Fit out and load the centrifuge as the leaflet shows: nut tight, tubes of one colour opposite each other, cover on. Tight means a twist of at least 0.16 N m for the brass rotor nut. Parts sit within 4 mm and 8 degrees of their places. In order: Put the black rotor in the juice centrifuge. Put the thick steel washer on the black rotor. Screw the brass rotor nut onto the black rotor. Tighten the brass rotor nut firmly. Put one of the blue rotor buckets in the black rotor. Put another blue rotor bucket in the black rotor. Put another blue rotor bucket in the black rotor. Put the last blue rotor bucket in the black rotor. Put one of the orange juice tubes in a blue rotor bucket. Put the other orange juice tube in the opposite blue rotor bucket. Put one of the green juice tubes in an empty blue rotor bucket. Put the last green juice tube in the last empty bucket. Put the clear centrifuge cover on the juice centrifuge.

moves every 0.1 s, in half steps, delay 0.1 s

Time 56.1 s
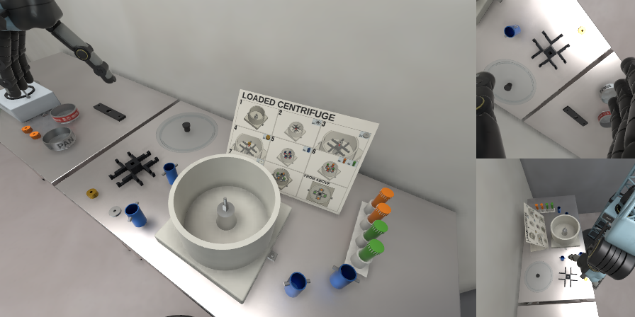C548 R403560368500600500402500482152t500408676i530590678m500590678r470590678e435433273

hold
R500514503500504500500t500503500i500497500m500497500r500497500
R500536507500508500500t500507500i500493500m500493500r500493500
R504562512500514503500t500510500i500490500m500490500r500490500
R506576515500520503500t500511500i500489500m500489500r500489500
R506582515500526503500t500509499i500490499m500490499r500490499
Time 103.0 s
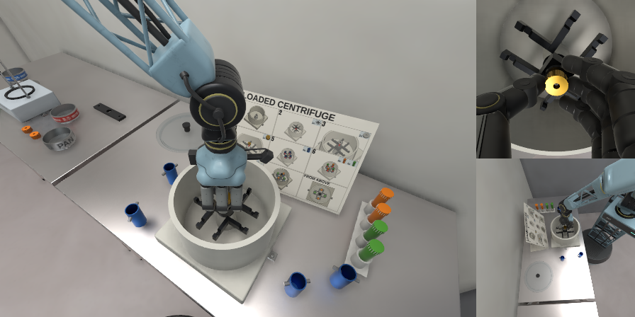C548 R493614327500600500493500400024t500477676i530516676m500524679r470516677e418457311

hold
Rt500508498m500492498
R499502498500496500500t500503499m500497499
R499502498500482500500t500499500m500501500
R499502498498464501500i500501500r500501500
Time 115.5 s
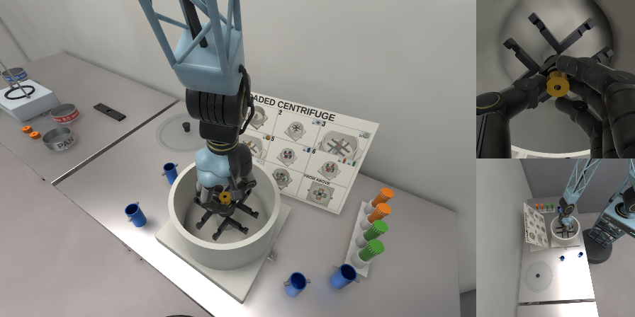C548 R493615327500600500401500486023t500478675i530509674m500525678r470510674e476442277

R494500499500612500500t500515494i500503501m500487496r500503501
R494500499500612500500t500513495i500503501m500488496r500503501
R494500502499612498500t500512496i500503502m500489497r500503502e450500530
R494500502499614498500t500511496i500503501r500503501
R495500504499612498500
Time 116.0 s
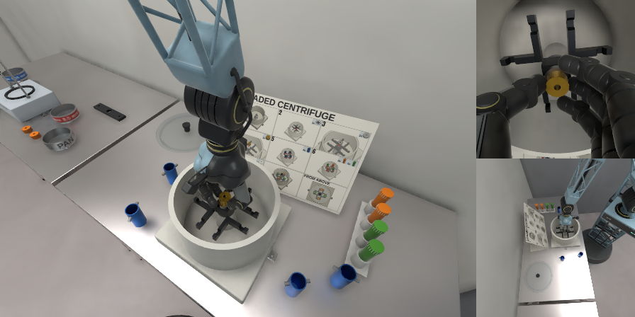C548 R493615326500600500433500574024t500478675i530512675m500525678r470514675e466442283

R497500502500612500500m500490497
R497500502500612500500t500511496m500491497r500501500
R498500501500612500500m500490497
R500500503500612500500
R500500503500614500500t500513495i500499500m500488497r500499500e450508530
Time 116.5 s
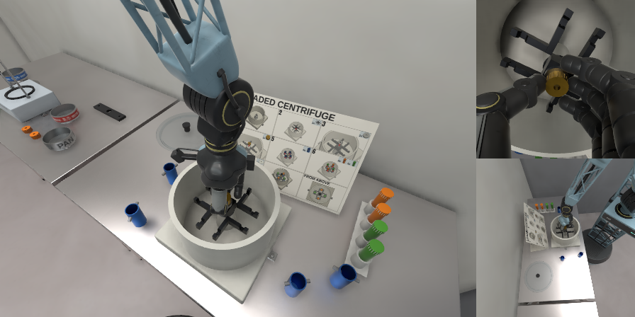C548 R493615326500600500524500597024t500477676i530514676m500524678r470516676e456442289

R500500503499614498500
R500500503499612498500
R501500502500612500500r500499500
R501500502500612500500t500512496
R501500502500612500500
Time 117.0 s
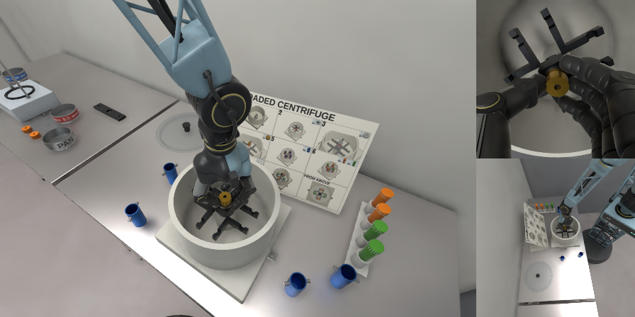C548 R493615326500600500594500534024t500478675i530513676m500525678r470515676e445445296

R501500502499612498500
R502500499499612498500
R502500499500608500500t500510497i500501501m500488497r500501501
R502500499500606500500t500509497m500489497
R502500499500606500500r500502500e445530533
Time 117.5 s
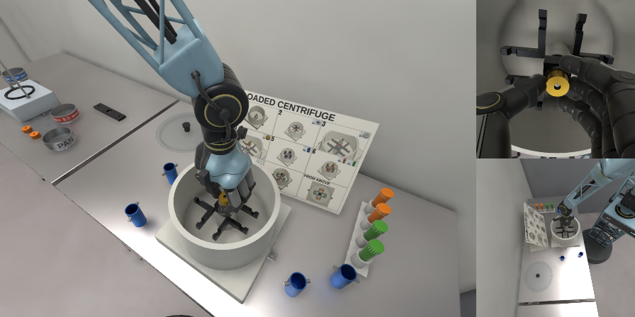C548 R493615327500600500581500441024t500478676i530513676m500525679r470515676e432450303

R500500497499606498500t500508497i500501500m500490497r500502500
R500500497499604498500i500502500m500492497
R500500497500600500500t500507497m500491497
R500500497500572500500t500509497i500501500m500491497
R499500498500534500500t500510497i500499500m500490497r500499500
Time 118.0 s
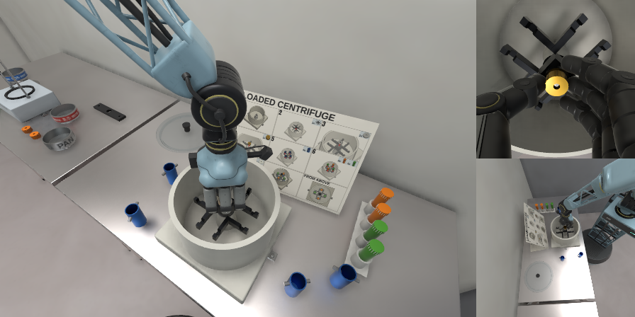C548 R493615327500600500502500400024t500477676i530515676m500524678r470517676e419457311

R499500498500508500500t500512496i500498500m500489497r500498500
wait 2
Rt500508498m500492498
Rt500502500m500498500r500501500
Rt500499500i500501500m500501500
Ri500502500r500502500
Rt500499499i500503500r500502500
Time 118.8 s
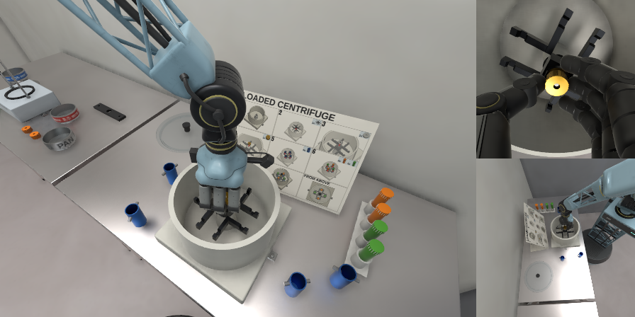C548 R493614327500600500486500401027t500475676i530514676m500526679r470516676e417459312

Rm500501499r500502500
Rt500497499i500504500m500504499r500504500
Rt500492500i500511501m500507500r500510501
Rt500491500i500512501m500506500r500511501
Rt500495500i500510501m500502500r500509501
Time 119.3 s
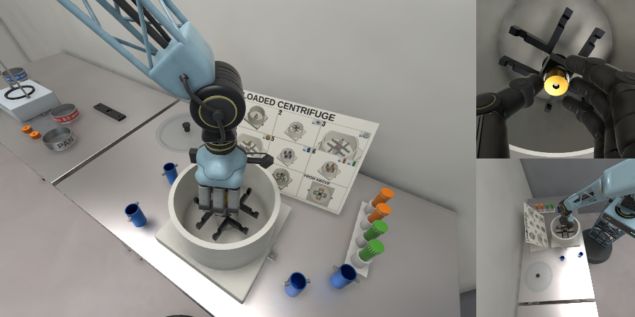C548 R493615327500600500487500401036t500471676i530522677m500530678r470523677e418459312

Rm500499500r500505501
hold
R502500499500496500500
R500500500500482500500
R500500500500460500500
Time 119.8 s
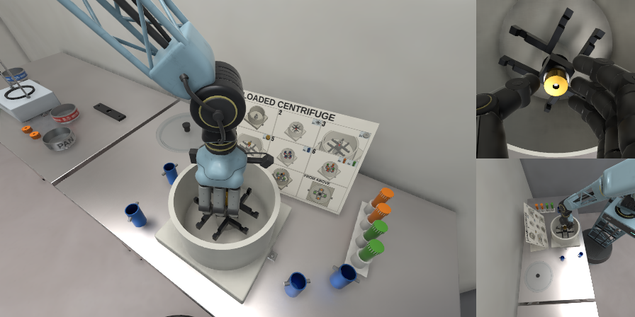C548 R493615327500600500489500401040t500467676i530529678m500530678r470530678e418459312

R500500500500432500500
R500500500500410500500
R499500498500398500500e543472474
R499498498500396500500
R499500498500394500500
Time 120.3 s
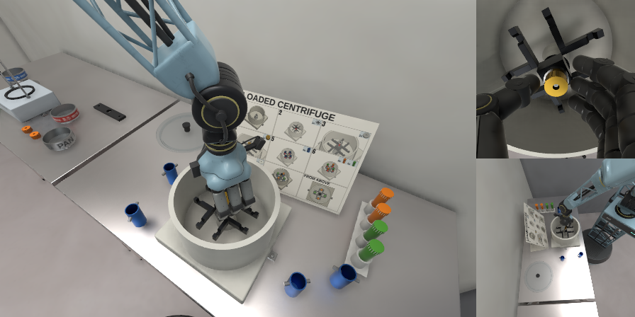C548 R493615326500600500555500417039t500467676i530529678m500530678r470530678e426453307

R502498499500394500500
R502500499500394500500
R500498500498392501500
R500498500498390501500
R502500499500390500500
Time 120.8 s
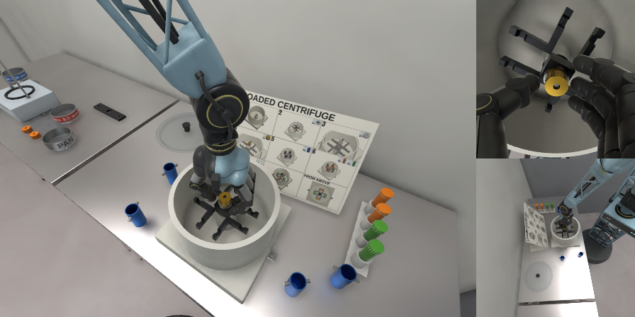C548 R493615327500600499600499496039t500467676i530529678m500530678r470530678e438447299

R502500499501390502500
R502500499501388502500
R501498502500386500500
R501500502500384500500
R500500500498384501500
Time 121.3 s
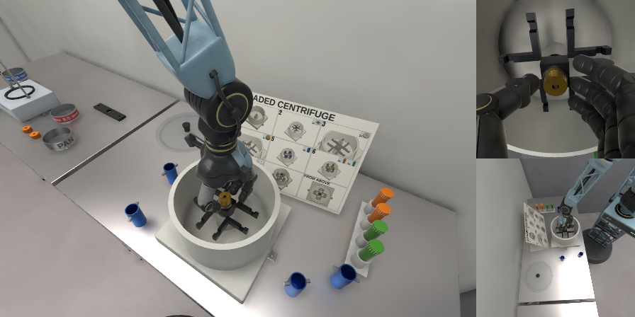C548 R493615327501600500558499582039t500467676i530529678m500530678r470530678e451443292

R503500500498384501500e539496479
R501498502500384500500
R500498503500384500500
R500500500500384500500
R500500500500386503500
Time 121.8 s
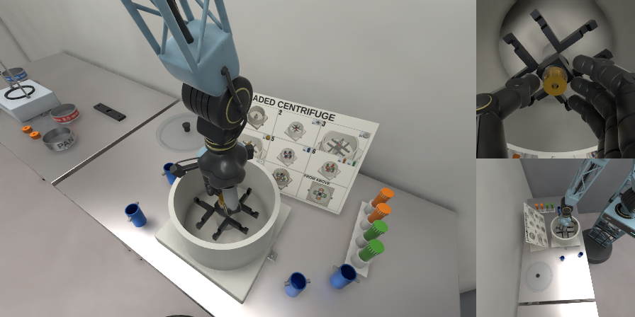C548 R493614327501600500459500591039t500467676i530529678m500530678r470530678e461442286

R498500501500386503500
R498500501500384500500
R498500501500384500500
R498500501500384500500
R498500501501384502500e537502480
